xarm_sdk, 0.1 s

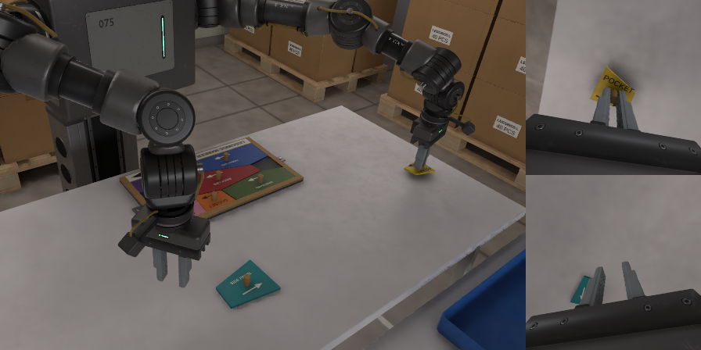R 596 -242 98, 0 0 -100, -88 -47 0, 28. L 643 523 32, 0 0 -100, 7 -100 0, 11. Base. Camera 1060 -563 691, -55 61 -57, 71 70 8
right.set_servo_cartesian([596.4, -241.5, 98.3, 180.0, 0.0, -62.0])
right.set_gripper_position(219)
left.set_servo_cartesian([643.4, 522.5, 32.4, -180.0, 0.1, 4.0])
left.set_gripper_position(87)
base.move(0.0, 0.0, 0.0)

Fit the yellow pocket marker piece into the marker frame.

right.set_servo_cartesian([595.8, -241.9, 98.7, 180.0, 0.0, -62.0])
left.set_servo_cartesian([635.5, 515.7, 58.8, -180.0, 0.1, 4.1])
left.set_gripper_position(3)
base.move(-0.1, 0.0, 0.0)
